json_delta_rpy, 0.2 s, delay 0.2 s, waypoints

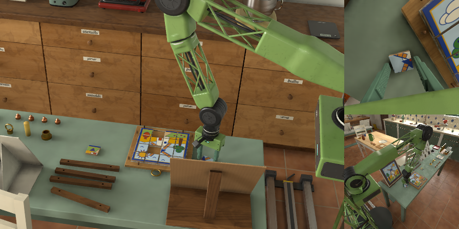R 544 -76 15, 0 0 -100, 96 -29 0, 59. Base. Camera 410 1330 1262, 16 -79 -59, -97 -24 5

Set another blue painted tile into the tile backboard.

{"arm": {"position": {"x": 0.6, "y": -0.3, "z": -6.2}, "rotation": {"roll": 0.0, "pitch": 0.0, "yaw": 0.5}}, "base": {"forward": 0.2, "left": -0.4, "turn_left": 0.0}}
